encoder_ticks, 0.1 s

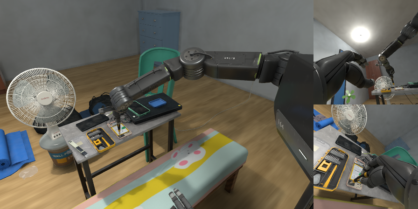R joints 90 20 -117 53 65 -75 105, 679 -272 103, 1 -6 -100, 47 -88 6, 6, tips 13 30 104, 20 48 105, 5 49 105, -8 36 46, -19 35 42. L joints -8 42 -38 109 26 38 25, 399 83 110, 53 -82 -19, -42 -7 -90, 41, tips 12 -13 105, 20 -66 106, 5 -66 105, -8 -34 55, -18 -33 50. Torso joints 551. Camera 416 414 602, 11 -86 -50, -99 -12 0
3068,2278,714,2648,2790,1192,3242,6,13,30,104,20,48,105,5,49,105,-8,36,46,-19,35,42,1953,2525,1620,3288,2347,2480,2334,41,12,-13,105,20,-66,106,5,-66,105,-8,-34,55,-18,-33,50,551

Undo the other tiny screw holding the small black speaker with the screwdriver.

3063,2277,714,2643,2789,1196,3241,0,14,42,100,18,42,103,5,42,102,-8,35,47,-18,35,42,1953,2525,1620,3288,2347,2480,2334,41,12,-13,105,20,-66,106,5,-66,105,-8,-34,55,-18,-33,49,551
